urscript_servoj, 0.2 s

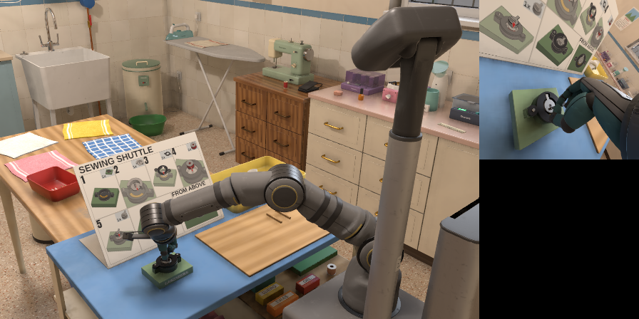R joints -47 50 0 64 -38 75 110, 492 306 56, 0 0 -100, 64 -77 0, 0, tips 16 33 88, 16 43 89, 5 37 61. Torso joints 534. Base. Camera -454 842 833, 70 -58 -41, -64 -77 0
servoj([-0.8208, 0.8656, -0.0040, 1.1207, -0.6651, 1.3143, 1.9200])
rq_move(255)
set_thumb([0.016, 0.033, 0.088])
set_index([0.016, 0.043, 0.089])
set_middle([0.005, 0.037, 0.061])
set_torso([0.534])
set_base([0.000, 0.000, 0.0000])

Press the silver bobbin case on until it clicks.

servoj([-0.8206, 0.8681, -0.0045, 1.1250, -0.6658, 1.3086, 1.9236])
set_thumb([0.015, 0.030, 0.090])
set_index([0.016, 0.049, 0.091])
set_middle([0.005, 0.037, 0.062])
set_base([0.000, 0.000, 0.0001])
